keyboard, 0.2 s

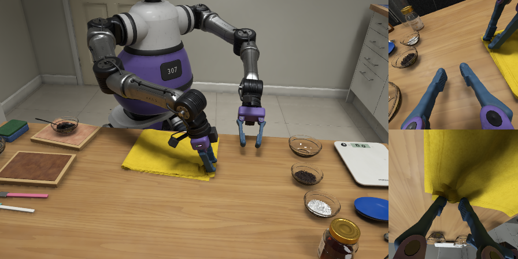R 63 585 750, 31 95 2, 14 -7 99, 25. L 194 559 830, -9 50 -86, -99 0 11, 30. Camera 1356, 1 53 85, 100 -2 0

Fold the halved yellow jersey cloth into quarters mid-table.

R> d1 f1 k2
